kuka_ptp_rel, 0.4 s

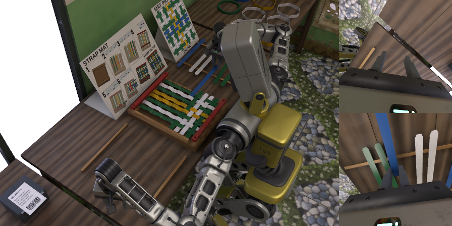R joints 94 75 -84 120 -84 98 -47, 359 -315 53, 0 0 -100, 100 4 0, 18. L joints 110 105 -85 104 91 -115 -62, 257 537 106, 0 0 -100, 88 48 0, 50. Torso joints 236. Base. Camera -202 878 1206, 38 -53 -76, -82 -58 0

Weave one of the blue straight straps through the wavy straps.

R: PTP_REL {A1 -0.17, A2 -1.43, A3 0.16, A4 0.70, A5 0.12, A6 -0.14, A7 2.13}
R: GRIP(14.0)
